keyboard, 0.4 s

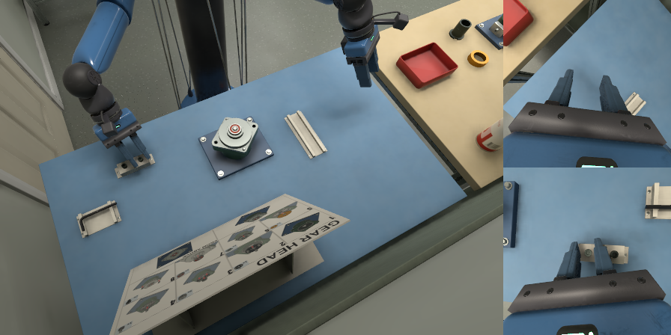R -270 725 342, 36 83 -43, -77 0 -64, 26. L 328 618 540, 47 85 -25, -48 0 -88, 47. Base. Camera 763, 3 92 40, 100 -3 0

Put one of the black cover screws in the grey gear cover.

R> x26
